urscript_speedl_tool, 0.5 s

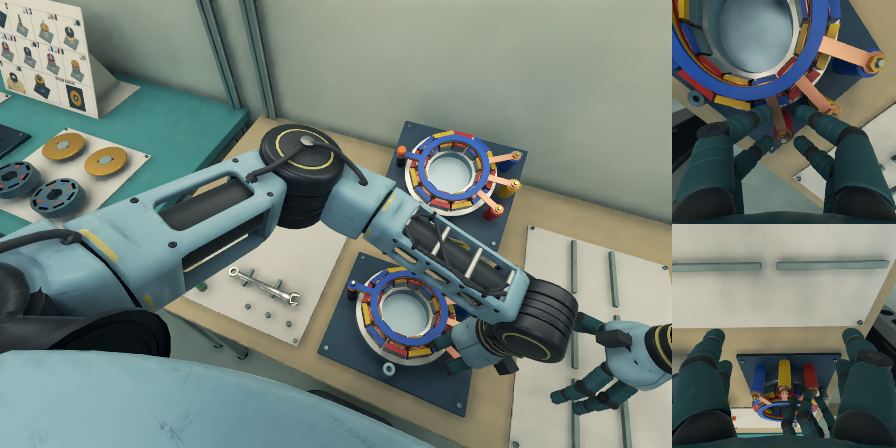R 378 545 97, -24 97 10, -38 0 -92, 112, tips 19 -66 132, 19 66 131, -19 66 131, -19 -66 131. L 208 561 119, -3 100 8, 93 0 38, 22, tips 19 19 131, 19 -19 131, -19 -19 131, -19 19 131. Base. Camera 1532, 0 83 55, 100 0 0

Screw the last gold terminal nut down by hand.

speedl(in_tool([0.000, 0.000, 0.000, 0.00, 0.00, 0.00]), a=5) # right
rq_move(0) # right
set_thumb([0.000, 0.000, 0.000]) # right
set_index([0.000, 0.000, 0.000]) # right
set_middle([0.000, 0.000, 0.000]) # right
set_ring([0.000, 0.000, 0.000]) # right
speedl(in_tool([-0.016, -0.029, 0.000, 0.17, 0.01, -1.92]), a=5) # left
rq_move(206) # left
set_thumb([0.000, 0.000, 0.000]) # left
set_index([0.000, 0.000, 0.000]) # left
set_middle([0.000, 0.000, 0.000]) # left
set_ring([0.000, 0.000, 0.000]) # left
set_base([0.000, 0.000, 0.000])
